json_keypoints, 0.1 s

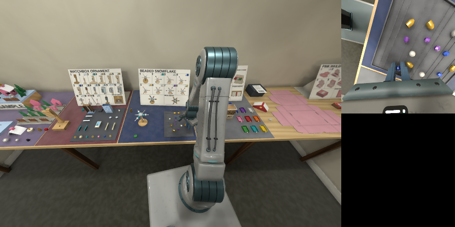R 444 -92 22, 1 0 -100, 94 34 1, 13. Base. Camera 1 134 713, 65 -14 -75, -21 -98 0
{"arm": {"points": [442.8, -92.2, 142.2, 428.4, -97.4, 22.0, 459.2, -86.5, 22.3]}, "base": [0.0, 0.0, 0.000]}

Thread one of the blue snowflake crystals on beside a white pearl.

{"arm": {"points": [442.8, -83.0, 163.1, 429.8, -87.9, 43.0, 457.7, -77.7, 43.2]}, "base": [0.2, 0.0, 0.000]}
